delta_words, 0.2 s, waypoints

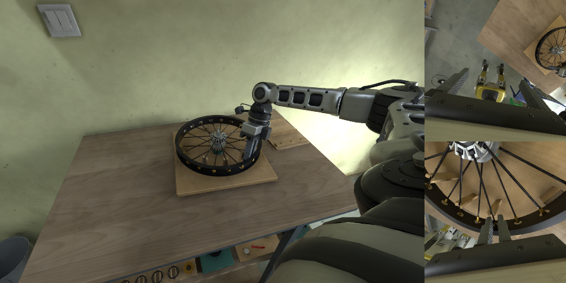R 122 430 454, -16 95 -26, 61 30 73, 12. L -265 -3 163, 0 100 0, 77 0 64, 110. Base. Head -39 39. Camera 507, 0 63 78, 100 0 0

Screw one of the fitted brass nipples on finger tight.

R left 1 down 1 near 2 tipaway 18 cw 3 tipright 17 L right 0 B500500500 E501500
